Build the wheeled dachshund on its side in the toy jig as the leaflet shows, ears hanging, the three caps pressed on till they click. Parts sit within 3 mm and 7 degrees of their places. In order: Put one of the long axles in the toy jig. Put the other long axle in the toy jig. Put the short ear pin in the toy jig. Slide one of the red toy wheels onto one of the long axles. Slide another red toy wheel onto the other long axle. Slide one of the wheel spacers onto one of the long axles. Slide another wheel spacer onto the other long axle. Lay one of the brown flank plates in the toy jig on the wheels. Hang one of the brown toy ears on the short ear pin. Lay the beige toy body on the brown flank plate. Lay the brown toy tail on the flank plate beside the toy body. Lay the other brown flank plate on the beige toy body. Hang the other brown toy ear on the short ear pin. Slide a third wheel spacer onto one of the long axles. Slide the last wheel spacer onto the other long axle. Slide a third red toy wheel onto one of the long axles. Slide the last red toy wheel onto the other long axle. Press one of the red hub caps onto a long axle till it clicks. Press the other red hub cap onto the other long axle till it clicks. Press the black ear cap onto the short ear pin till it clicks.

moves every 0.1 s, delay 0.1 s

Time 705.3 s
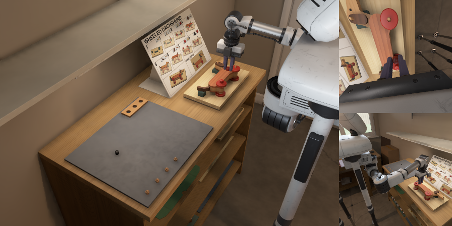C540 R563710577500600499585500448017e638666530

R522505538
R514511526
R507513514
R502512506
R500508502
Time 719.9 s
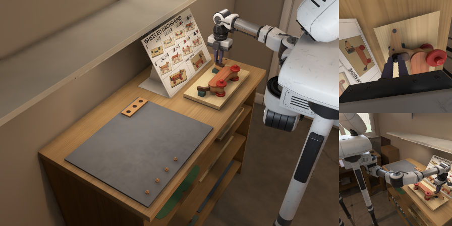C540 R553724610500600500583500445014e614671543

R500506500
R500503499
R500501499
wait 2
R500501499500500500514
R500501500500500500511
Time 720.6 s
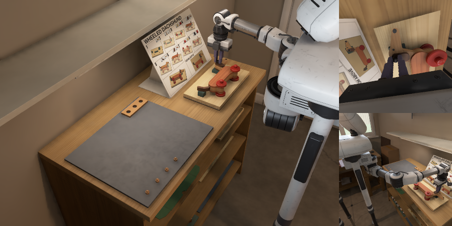C540 R553724610500600500583500445014e614670543

hold
R500501500499500500500
hold
hold
R500494500
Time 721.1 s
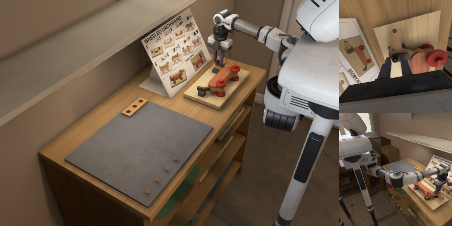C540 R553724610500600500583500445025e614671543

R500486500
R500474499
R501463498
R505457492
R512459482
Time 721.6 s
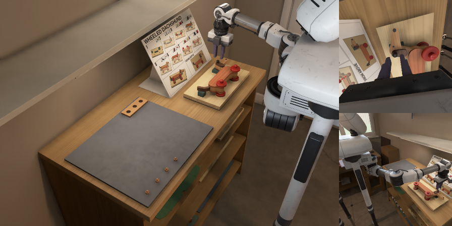C540 R554712609500600500584500445025e614664542

R518465473500500500535
R520470471
R519477473
R515484479
R510491486
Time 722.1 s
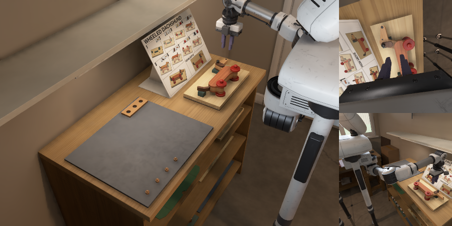C540 R562697596500600501584501445030e627656534

hold
R501499498
hold
hold
hold
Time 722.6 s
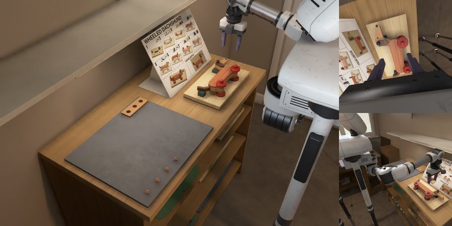C540 R564695594500600500584500445060e628656533

hold
hold
hold
hold
hold
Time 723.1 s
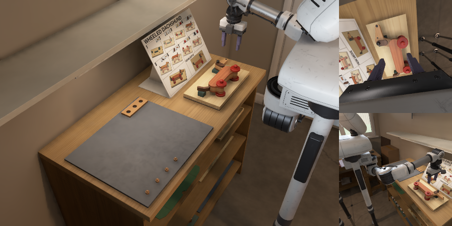C540 R564695594500600500584500445060e628656533

done
